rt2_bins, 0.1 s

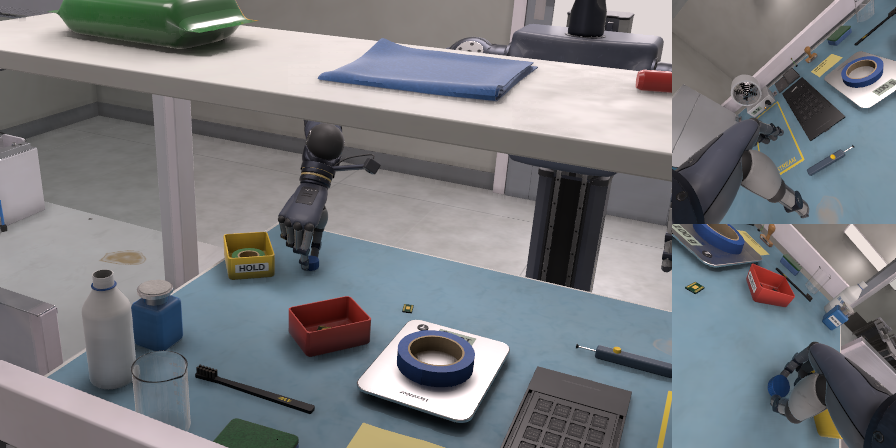R 569 -351 21, 0 0 -100, 99 10 0, 16, tips 15 26 124, 15 69 125, 6 44 67, -9 40 60, -21 40 54. L 586 260 193, 0 0 -100, -100 0 0, 96, tips 15 12 123, 21 -106 124, 4 -106 125, -13 -107 122, -28 -104 102. Camera 1712 274 656, -82 -41 -40, -46 89 3

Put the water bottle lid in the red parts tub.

0 130 130 140 128 128 128 254 128 128 128 128 128 128 128 128 127 128 129 127 128 128 127 128 128 128 128 128 128 0 128 128 128 128 128 128 128 128 128 128 128 128 128 128 128
